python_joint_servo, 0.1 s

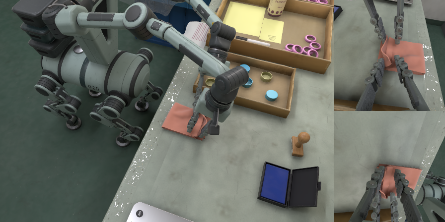R joints 109 2 115 32 50 105 57, 648 -411 784, -24 0 -97, -97 0 24, 27. L joints 93 -16 -79 36 -65 60 -23, 641 -331 782, 2 -74 -67, -93 -26 26, 27. Torso joints 125. Camera 724 -878 1500, -21 56 -80, 94 35 0
right.servo_j([1.911, 0.042, 2.012, 0.567, 0.876, 1.835, 0.998])
right.gripper.move(0.027)
left.servo_j([1.617, -0.275, -1.387, 0.622, -1.140, 1.050, -0.409])
left.gripper.move(0.027)
torso.move(0.125)

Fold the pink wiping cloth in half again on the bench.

right.servo_j([1.927, 0.031, 2.014, 0.601, 0.893, 1.793, 0.987])
left.servo_j([1.624, -0.308, -1.373, 0.542, -1.129, 1.075, -0.454])
